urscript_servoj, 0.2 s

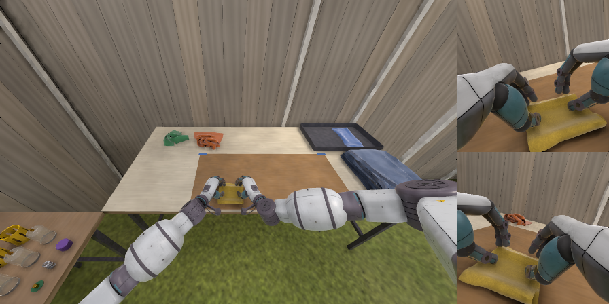R joints 69 45 -112 109 147 53 -45, 612 -58 831, 43 40 -81, 88 -1 47, 28, tips 22 35 153, 30 83 155, 6 83 154. L joints 13 29 -37 108 -12 -32 64, 611 34 830, 43 -41 -81, -88 0 -47, 27, tips 22 -36 153, 30 -82 155, 6 -83 155. Torso joints 563. Base. Head 0 42. Camera 117 0 1551, 74 0 -67, 0 -100 0
servoj([1.2006, 0.7849, -1.9478, 1.8993, 2.5696, 0.9224, -0.7916]) # right
rq_move(196) # right
set_thumb([0.022, 0.035, 0.153]) # right
set_index([0.030, 0.083, 0.155]) # right
set_middle([0.006, 0.083, 0.154]) # right
servoj([0.2309, 0.5048, -0.6499, 1.8907, -0.2007, -0.5562, 1.1128]) # left
rq_move(198) # left
set_thumb([0.022, -0.036, 0.153]) # left
set_index([0.030, -0.082, 0.155]) # left
set_middle([0.006, -0.083, 0.155]) # left
set_torso([0.563])
set_base([0.000, 0.000, 0.0000])
set_head([-0.0012, 0.7323])

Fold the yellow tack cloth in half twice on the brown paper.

servoj([1.1845, 0.7961, -1.9519, 1.9277, 2.5540, 0.9441, -0.7972]) # right
rq_move(177) # right
set_thumb([0.020, 0.027, 0.154]) # right
servoj([0.1975, 0.5083, -0.6434, 1.9165, -0.2245, -0.5590, 1.1184]) # left
rq_move(177) # left
set_thumb([0.020, -0.027, 0.154]) # left
set_index([0.030, -0.083, 0.155]) # left
set_head([-0.0012, 0.7308])
